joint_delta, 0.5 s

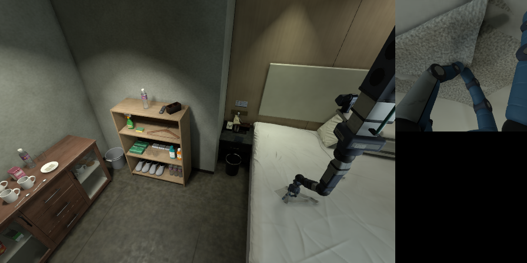R joints -15 -8 72 0 -64 -20, 201 51 15, 0 0 -100, 82 57 0, 0, tips 0 -5 147, 103 0 139, 1 9 148, -102 0 139. Torso joints 488. Base. Camera -954 748 1529, 79 15 -60, 18 -98 0

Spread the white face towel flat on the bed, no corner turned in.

R500495525500479499501t500530478i491500505m500460466r506500503 B500500500
